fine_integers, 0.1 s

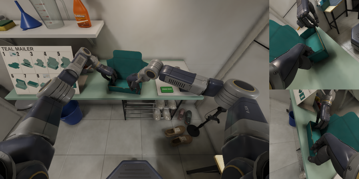R 543 12 67, 1 0 -100, 67 75 1, 18, tips 15 14 125, 21 50 126, 5 44 121, -12 51 122, -28 53 110. L 641 171 32, 0 -7 -100, 5 100 -7, 2, tips 0 -47 120, 21 -62 123, 4 -64 124, -11 -68 121, -27 -75 109. Base. Head 0 49. Camera 109 1 560, 66 0 -75, 0 -100 0
54283,1173,6749,11165,29309,106,1772,1488,1431,12458,2078,4992,12551,468,4413,12111,-1226,5120,12154,-2769,5279,10964,64118,17124,3229,-757,-31365,1064,169,-9,-4658,12004,2127,-6220,12313,369,-6433,12417,-1104,-6755,12116,-2740,-7464,10911,0,0,0,-6,8509

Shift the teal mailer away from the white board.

56451,-703,5644,9292,29987,-118,890,1487,2796,12458,2076,4985,12553,422,5113,12530,-1227,5193,12157,-2768,5325,10962,63951,16965,2556,-867,-31288,961,0,637,-7165,10784,2070,-4836,11834,440,-5270,11977,-1116,-6679,12123,-2714,-7341,10911,7,-2,0,0,8508
